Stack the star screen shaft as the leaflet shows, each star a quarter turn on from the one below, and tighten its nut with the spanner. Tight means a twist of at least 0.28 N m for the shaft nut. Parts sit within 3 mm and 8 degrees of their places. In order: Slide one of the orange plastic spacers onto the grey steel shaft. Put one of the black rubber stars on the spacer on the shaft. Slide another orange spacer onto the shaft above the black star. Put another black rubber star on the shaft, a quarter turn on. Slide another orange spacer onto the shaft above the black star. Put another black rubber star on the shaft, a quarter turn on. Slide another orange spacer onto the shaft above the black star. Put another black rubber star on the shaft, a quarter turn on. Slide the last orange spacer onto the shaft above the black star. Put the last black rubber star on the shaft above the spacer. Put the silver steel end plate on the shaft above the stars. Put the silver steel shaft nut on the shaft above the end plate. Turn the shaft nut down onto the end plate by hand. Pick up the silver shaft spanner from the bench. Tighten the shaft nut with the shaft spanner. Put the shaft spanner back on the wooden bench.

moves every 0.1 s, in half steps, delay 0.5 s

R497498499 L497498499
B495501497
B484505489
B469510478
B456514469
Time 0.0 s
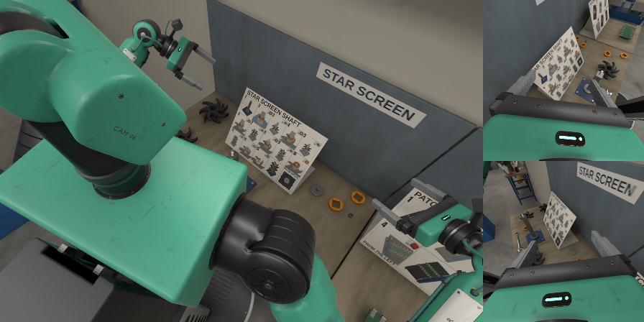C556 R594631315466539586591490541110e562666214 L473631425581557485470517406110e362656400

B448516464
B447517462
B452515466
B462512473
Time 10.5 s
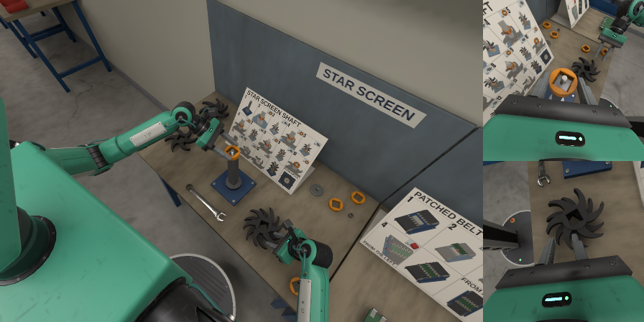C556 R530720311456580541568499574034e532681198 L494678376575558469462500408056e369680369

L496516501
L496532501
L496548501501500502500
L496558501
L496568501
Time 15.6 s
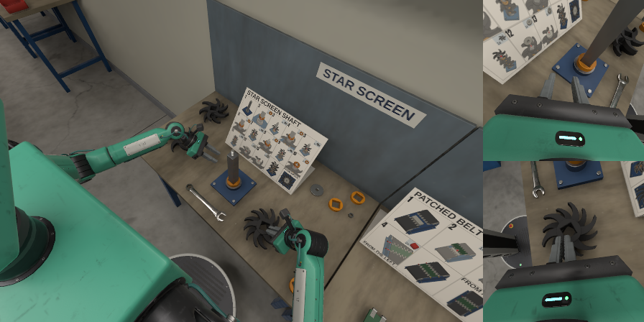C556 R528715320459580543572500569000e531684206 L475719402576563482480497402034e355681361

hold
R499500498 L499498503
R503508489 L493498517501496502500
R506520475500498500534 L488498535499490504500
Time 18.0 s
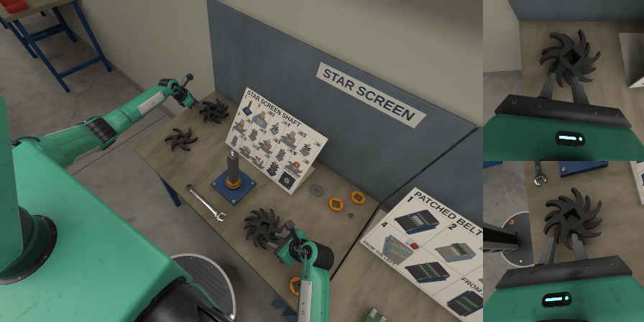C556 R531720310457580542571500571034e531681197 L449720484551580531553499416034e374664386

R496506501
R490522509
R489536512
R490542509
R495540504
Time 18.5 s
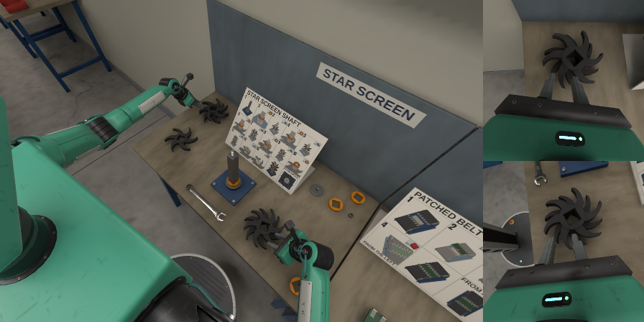C556 R531720310457580542571500571034e531681197 L449721484549581532554500416034e375664387

R497534499
R499522498
R499510498
hold
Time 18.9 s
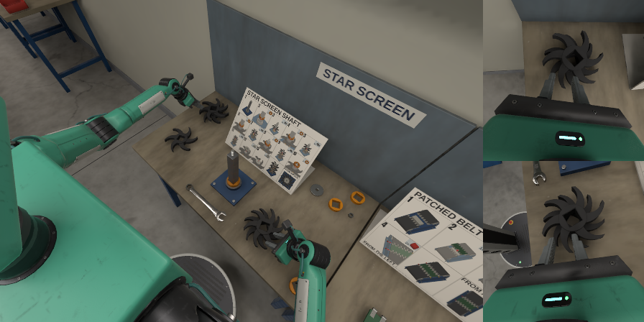C556 R530725312457580542570500571034e529682198 L449721484550581532554500416034e375664387

hold
R499498498500500500466
hold
hold
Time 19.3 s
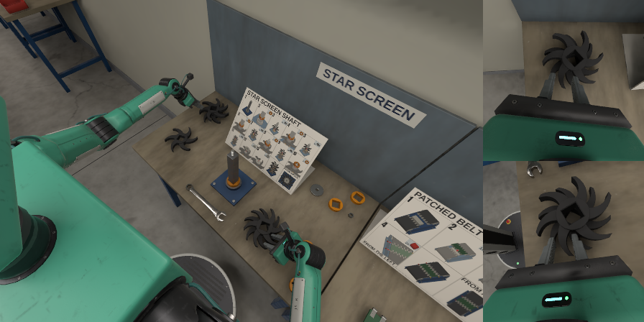C556 R529732313457580542571500571034e528684199 L449721484550581532554500416034e375664387

R499498498
hold
hold
R499478498e499502503
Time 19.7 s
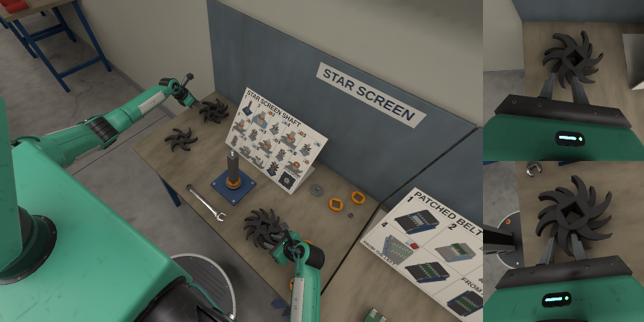C556 R529733313457580542571500571022e528684199 L449721484550581532554500416034e375664387

R498456501
R494430508502504499500
R489410516502506499500
R481400525503508501500e514502523
R476400531501510502500e512510536
R474400536501510502500e513512546
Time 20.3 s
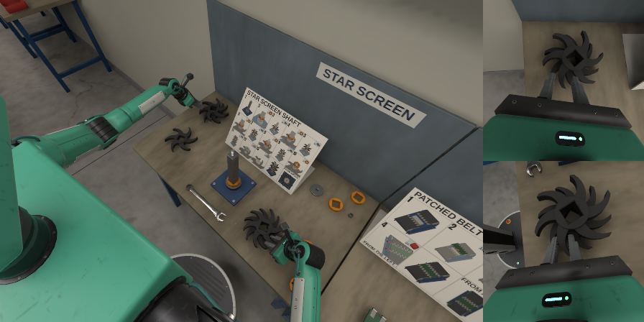C556 R529731312457580542571501571021e527684199 L449721484550581532554500416034e375664387

R472398537500510500500e519510557
R469400540502512499500e518512568
R466408545503512501500e516514581
R462412552503510501500e512516595
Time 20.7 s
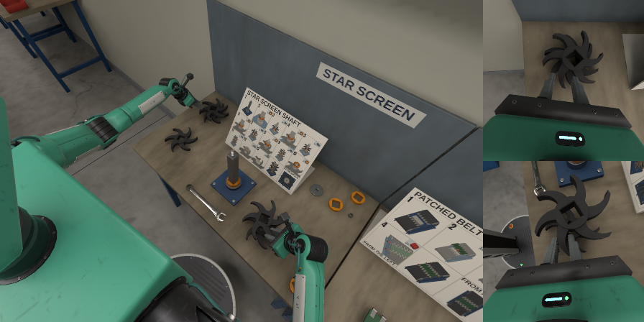C556 R527714316460580544573500568021e530683201 L449721484550581532554500416034e375664387

R458418558500510500500
R451426562500512500500
R448432567503512501500
R445436571504510501500e505492616
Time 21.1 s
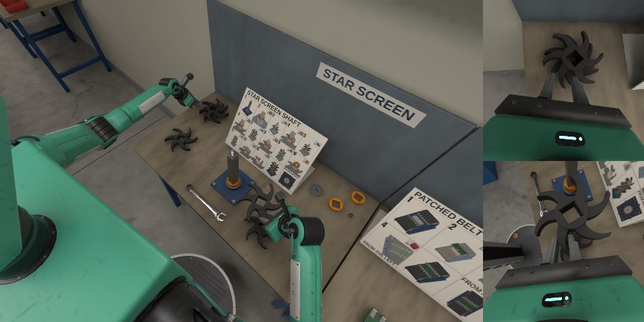C556 R521693324464580547579500561021e534685212 L449721484550581532554500416034e375664387

R444440573503510501500e512478614
R444444573503510501500e520466611
R447454570503510501500e516464600
R457488556502510499500e497482566
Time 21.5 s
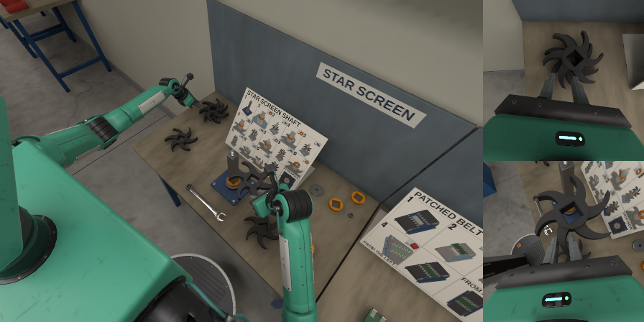C556 R512676336468581550584500555020e536688235 L449721484549581532554500416034e375664387

R469522540
R483536518503504501500
R494532502
R503522495
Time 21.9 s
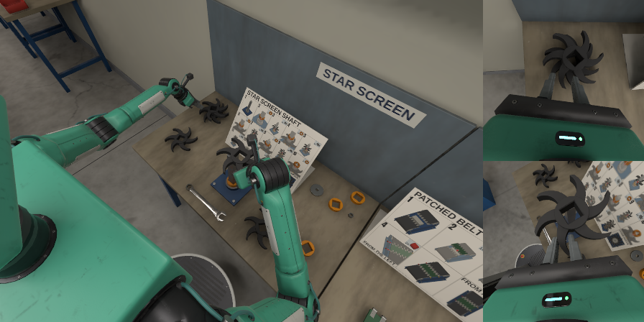C556 R500664352471580553588500548020e537684259 L449721485550581532554500416034e375664387

R503512495
hold
hold
hold
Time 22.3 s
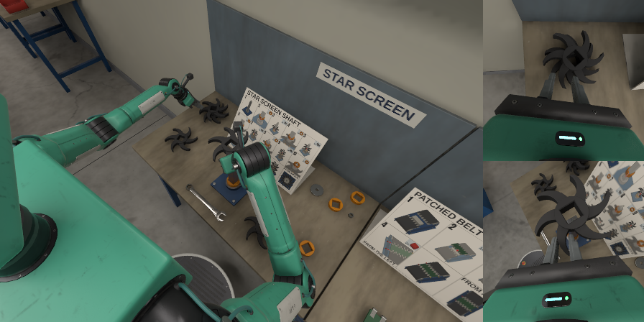C556 R492666362474580554590500543020e535683267 L449721485550581532554500416034e374664386

hold
hold
hold
R503498495
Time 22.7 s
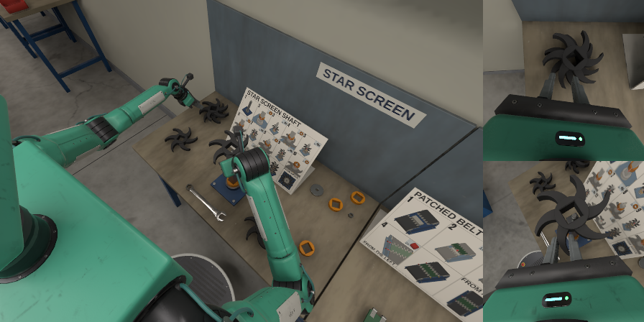C556 R493669362474580555590500543020e535684265 L449721484550581532554500416034e374664387

hold
hold
hold
hold
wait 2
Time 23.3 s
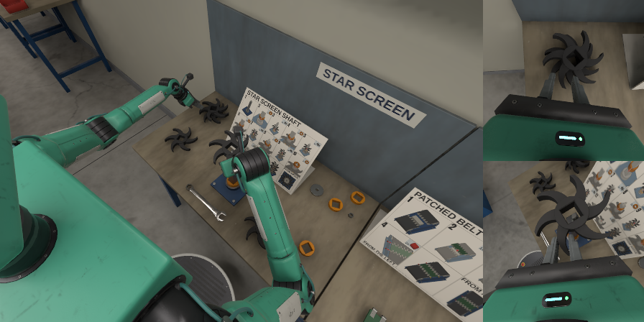C556 R493669361474580555590500543020e535684264 L449721485550581532554500416034e374664387

R502506506500502500500
R502516514500504500500
R502528512
R501536502
R501530496
R503520495
R501512497
R501510497
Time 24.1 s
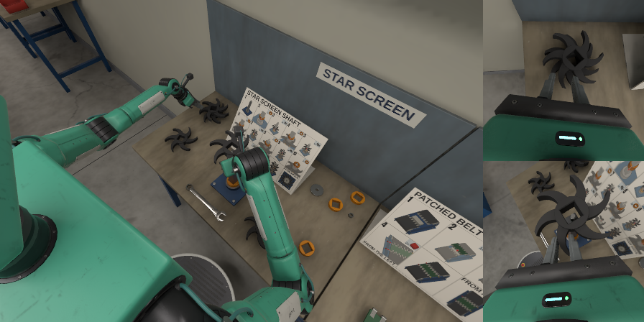C556 R493671363475580555591500541020e534684265 L449721484550581532554500416034e374664387

R501504496
R500502494
R501500496
R501500497
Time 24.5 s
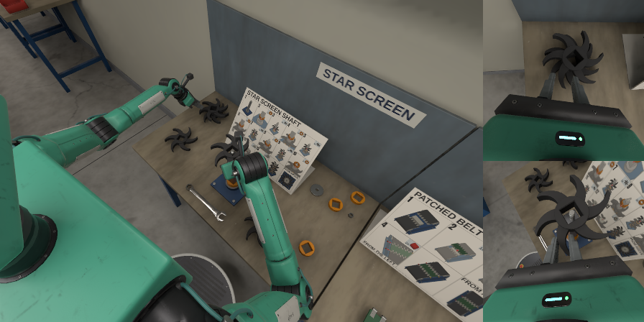C556 R493678364475580555591500541020e534686261 L449721484550581532554500416034e374664387

R502500499
R500502500
R497502499
R496498495
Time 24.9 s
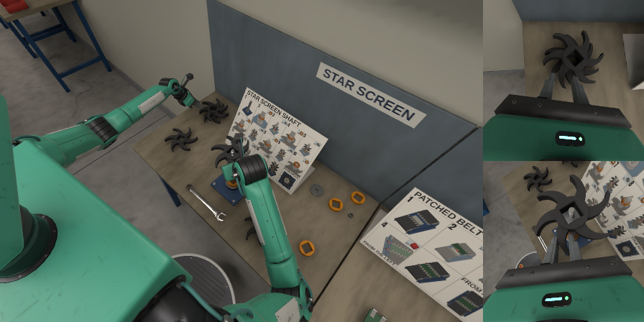C556 R494680364475580555591500541020e533686260 L449721485550581532554500416034e374664387

R498500494
R501500496
R501500496
hold
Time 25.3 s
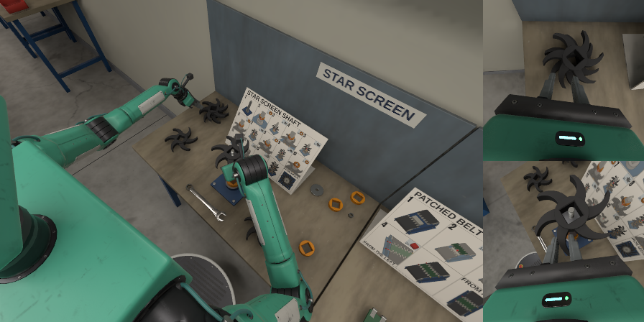C556 R494680364475580555591500541020e533686260 L449721484550581532554500416034e374664387

hold
hold
R501514497e492504496
R499530498e489508487
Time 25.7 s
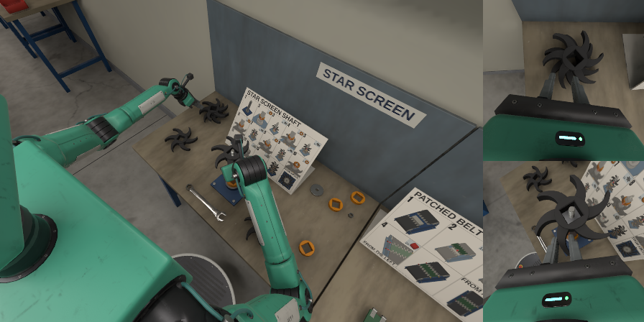C556 R493681364476580555591500541020e533686259 L449721485550581532554500416034e374664387

R499546496e488510477
R499556496e489510472
R499562496e489512472
R499560496e489510474
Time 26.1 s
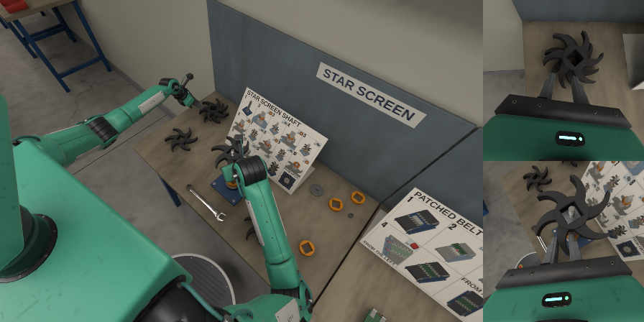C556 R493681364475580555591500541020e533686259 L449721485550581532554500416034e374664387

R499560498e488508477
R499560496
R499562496
R499562496
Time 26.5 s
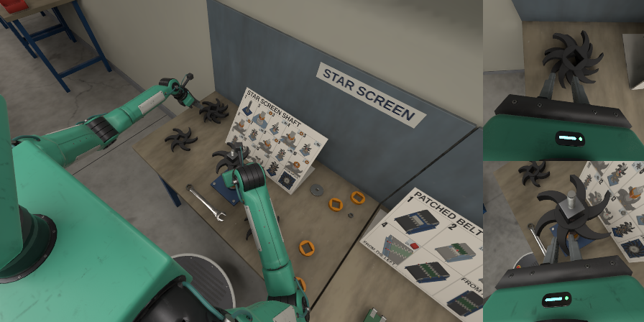C556 R494692364476580555591500541020e531689254 L449721484550581532554500416034e374664387

R499562496
R499560496
R499558496
R499552496
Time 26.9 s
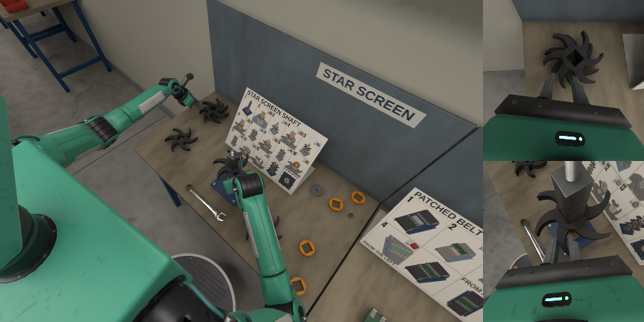C556 R494705364476580555591500541020e528691248 L449721485550581532554500416034e374664387

R499540496
R499524496
hold
R499502496
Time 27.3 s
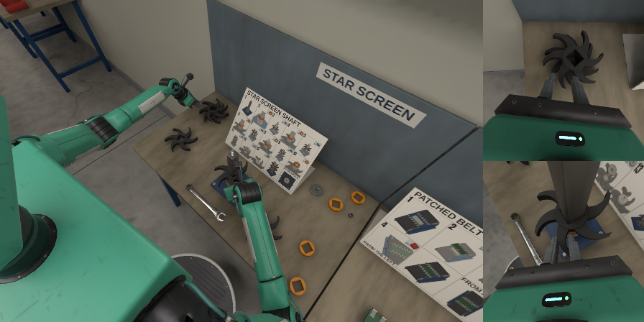C556 R494719364476580555591500541020e526692244 L449721484550581532554500416034e375664387

R499498496
hold
R499498496498500501516
hold
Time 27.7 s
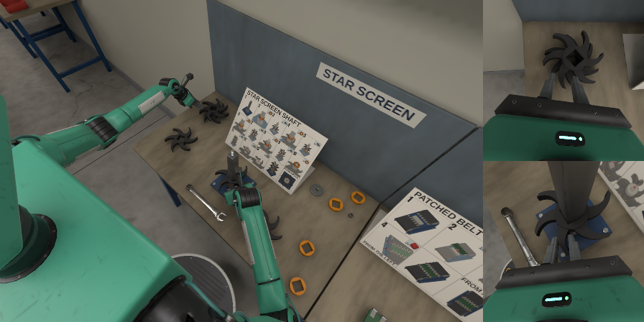C556 R494726364476580555591500541020e525693243 L449721485550581532554500416034e375664387

hold
hold
hold
hold
R504482488
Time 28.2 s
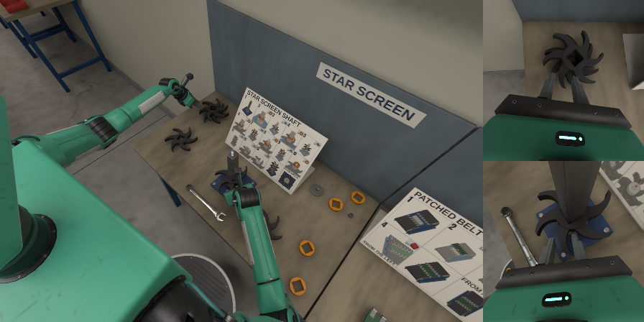C556 R493727364476580555591500541036e525693243 L449721484550581532554500416034e375664387

R513466475
R526454458503502501500
R541456445504506501540e524490444
R559474436507512502540e521488424
R573496434509518501530e518482408
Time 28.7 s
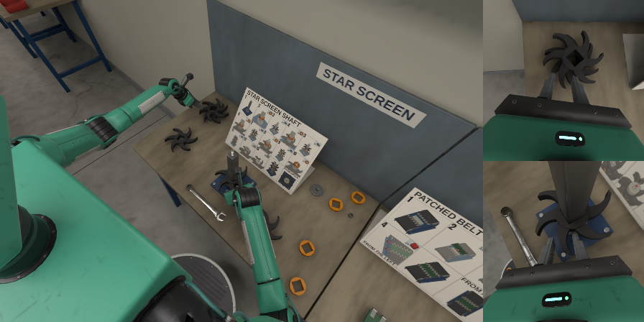C556 R493726364476580554591500541036e525693243 L449721485550581532554500416034e375664387

R581508433511520501500e516476402
R585512432511520501500e512472403
R585512432513520502500
R584510435513522502500
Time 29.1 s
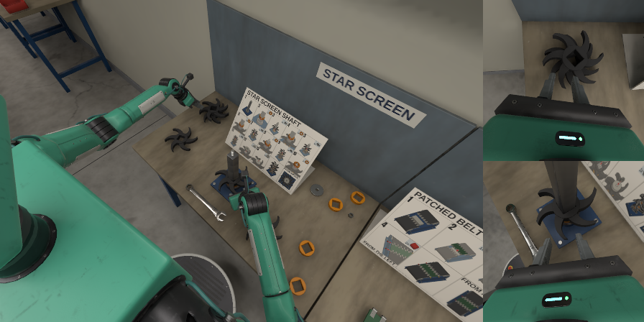C556 R500718355477579557593500538060e529691235 L449721484550581532554500416034e375664387

R585512432511522501500
R583512433511520501500
R583512433513520500500
R584510435513522500500
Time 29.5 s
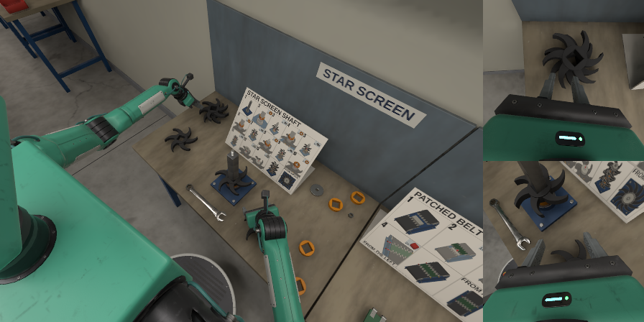C556 R518719341485574566597498524079e533686214 L449721484550581532554500416034e375664387

R583510433511522501500
R583510433511522503500
R580512436511520501500
R572510443511518501500e514460466
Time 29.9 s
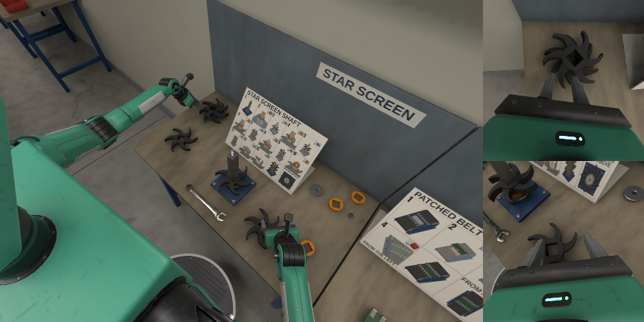C556 R537722327495568573600498509079e535678196 L449721484550581532554500416034e375664387

R553506457506514500500
R537504471504508499500
R516502484502504499500
hold
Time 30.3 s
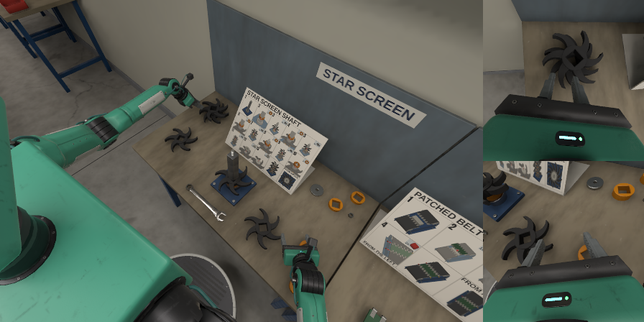C556 R555724313506561579600499493079e535668182 L449721484550581532554500416034e375664387

R497498499
hold
hold
hold
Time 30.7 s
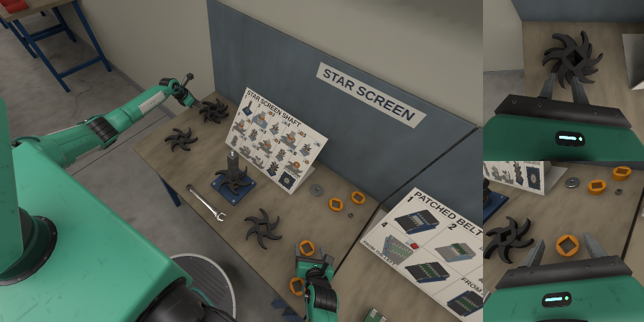C556 R565726305513558581599500485079e538661176 L449721484550581532554500416034e375664387

hold
hold
R496500501
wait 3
R501512508500502500500
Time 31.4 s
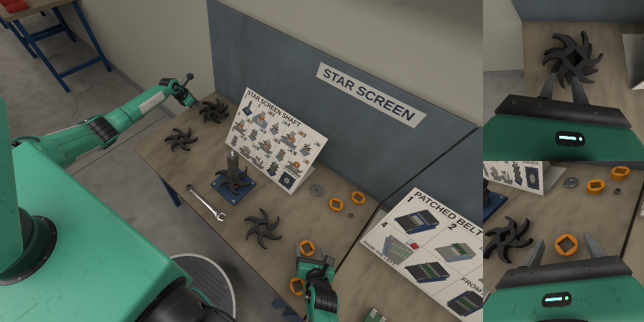C556 R565726305513558581599500484079e537661176 L449721484550581532554500416034e375664387

R504528518
R504540518502502499500
R504542511
R499538504
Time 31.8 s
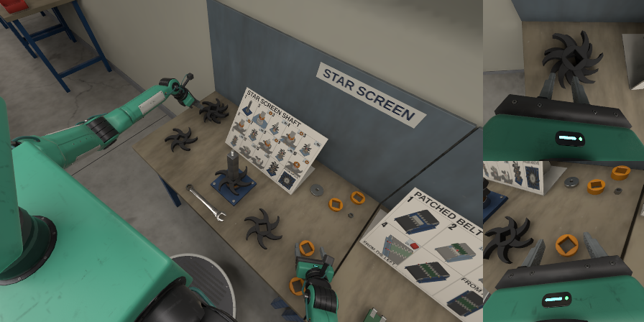C556 R565726305513558581599500484079e537662176 L449721484550581532554500416034e375664387

R499528498
R499514496
R499504498
hold
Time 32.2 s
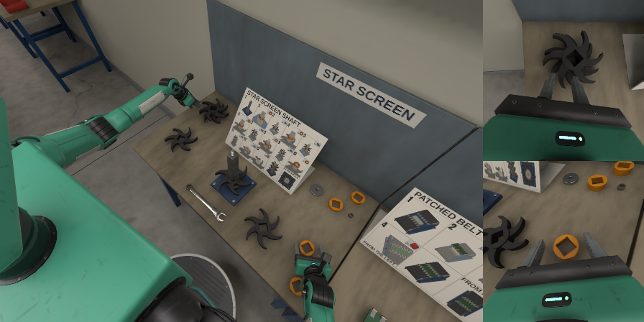C556 R566733309514557581599500483079e536666180 L449721484549581532554500416034e375664387

R497498499500500500461
hold
R499498498
hold
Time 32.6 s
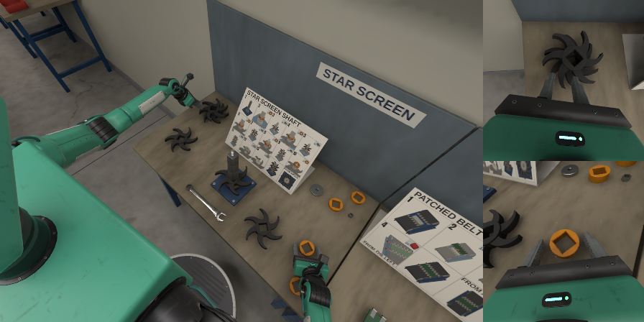C556 R566738309514557581599500483079e536668182 L449721484550581532554500416034e375664387

hold
hold
R498478501
R495456504
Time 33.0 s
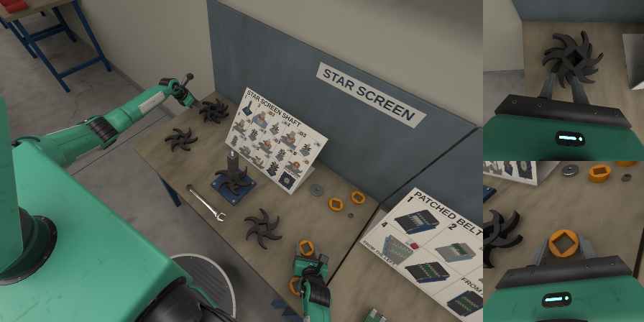C556 R566738309514557581599500483056e536668182 L449721484550581532554500416034e375664387

R480436517500496500500e494500496
R463426533500494500500e495506504
R449424550500490500500e491520518
R440430560500488500500e489532531
R436432563500488500500e494536540
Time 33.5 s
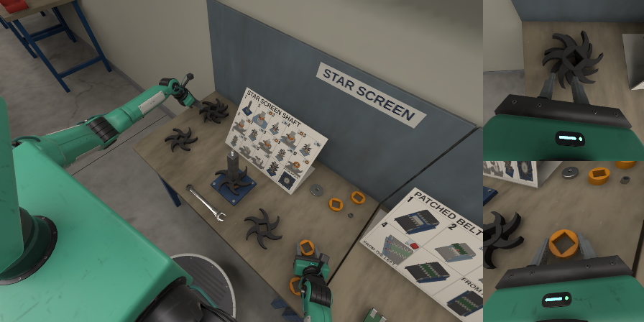C556 R566735309514557581599500483056e536668182 L449721484549581532554500416034e375664387

R435432564500488500500e497536547
R434432562502488499500e500534552
R434432562502488499500e503534560
R434432562500488500500e505534568
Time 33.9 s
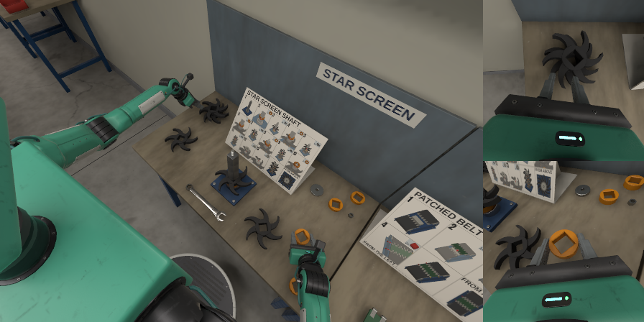C556 R558721317510557581599500488056e534670182 L449721484550581532554500416034e375664387

R434432562500488500500e506532576
R436432561501488502500e506530582
R436434561501488502500e506528589
R436434561500488500500e506526595
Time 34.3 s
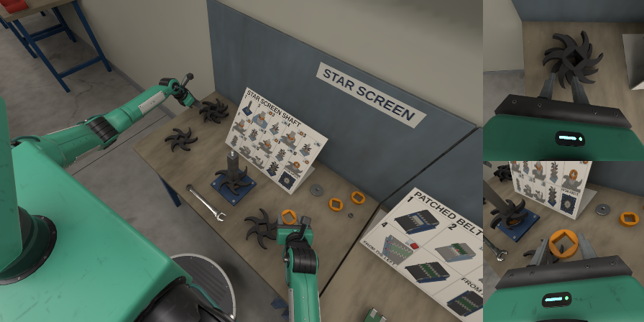C556 R544707330503557582600500497056e532677191 L449721484550581532554500416034e375664387

R436432561502490499500e503522600
R435434559502488499500
R435436559500488500500
R434436562500488500500
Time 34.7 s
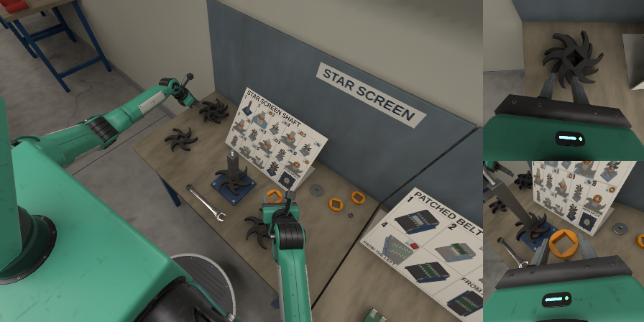C556 R530693344496557582600500505056e532684206 L449721484550581532554500416034e375664387

R435440564500488500500
R433444564500488500500
R435452559500490500500
R446472547500492500500
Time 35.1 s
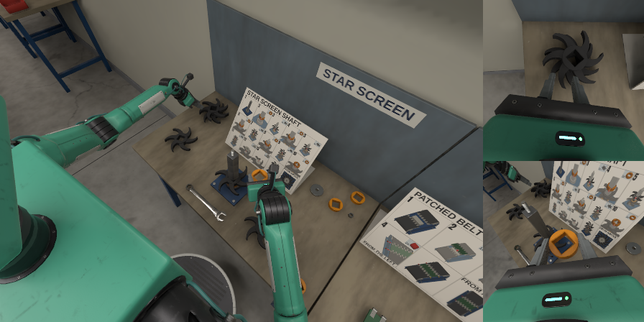C556 R516679357489557581599500514056e532689227 L449721484550581532554500416034e375664387

R463490533503494501500
R482504514503496501500
R494508502
R501508496
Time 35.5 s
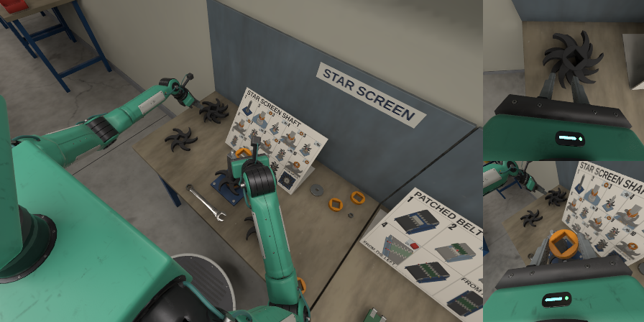C556 R501667371482558580598500522056e531689250 L449721485550581532554500416034e375664387

hold
hold
hold
hold
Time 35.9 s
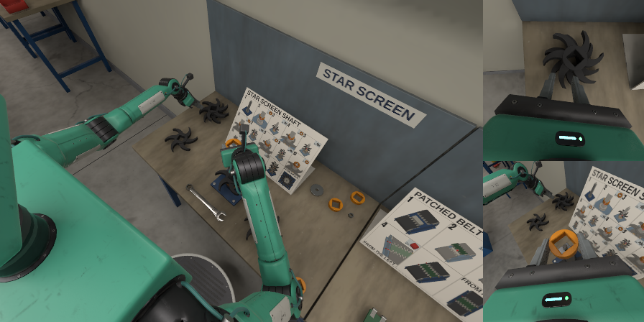C556 R494666378479557579597500525056e527689261 L449721485550581532554500416034e374664387

hold
R503496495
hold
hold
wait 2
